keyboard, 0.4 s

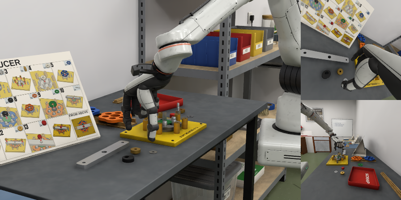R -30 433 1405, 0 100 0, -57 1 82, 66, tips 21 8 177, 21 128 178, 9 62 105, -14 57 94, -30 56 84. Base. Camera 501, 0 24 97, 100 0 0

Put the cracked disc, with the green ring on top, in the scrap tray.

> d33 r22 w84 q7 z19 thumb 0 -7 0 index 0 6 0
